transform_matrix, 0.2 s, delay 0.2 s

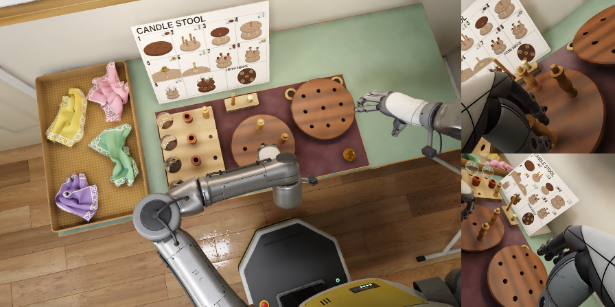R 530 -250 262, 0 0 -100, 87 50 0, 104, tips 9 -10 133, 25 112 135, 6 113 135, -11 113 131. L 533 41 80, 2 -1 -100, -100 0 -2, 15, tips 15 -32 134, 25 -62 136, 6 -64 136, -11 -47 60. Base. Camera 423 217 1087, 17 -6 -98, -30 -95 0
right matrix: -0.500 0.866 -0.002 0.530 0.866 0.500 0.003 -0.250 0.004 0.000 -1.000 0.262; gripper: 0.104; thumb: 0.009 -0.010 0.133; index: 0.025 0.112 0.135; middle: 0.006 0.113 0.135; ring: -0.011 0.113 0.131
left matrix: 0.001 -1.000 0.023 0.533 -1.000 -0.002 -0.008 0.041 0.008 -0.023 -1.000 0.080; gripper: 0.015; thumb: 0.015 -0.032 0.134; index: 0.025 -0.062 0.136; middle: 0.006 -0.064 0.136; ring: -0.011 -0.047 0.060
base: 0.000 0.000 0.000

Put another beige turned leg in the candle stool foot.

right matrix: -0.500 0.866 -0.002 0.530 0.866 0.500 0.002 -0.250 0.003 -0.001 -1.000 0.262; middle: 0.007 0.113 0.135
left matrix: 0.001 -1.000 0.024 0.533 -1.000 -0.002 -0.008 0.042 0.008 -0.023 -1.000 0.071; gripper: 0.000; thumb: 0.014 -0.042 0.132; index: 0.025 -0.057 0.134; middle: 0.006 -0.058 0.133
